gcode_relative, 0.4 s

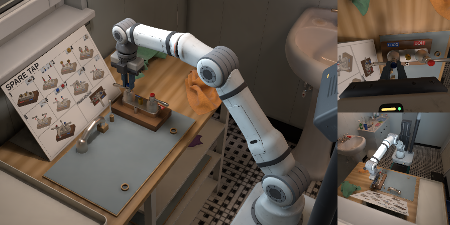R 704 -92 131, 0 0 -100, -100 -4 0, 17. Base. Camera -123 968 1215, 39 -63 -67, -84 -54 1

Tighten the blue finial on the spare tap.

G91 G1 X0.1 Y0.3 Z-0.2 A0.1 B0.1 C-47.5 S10.1
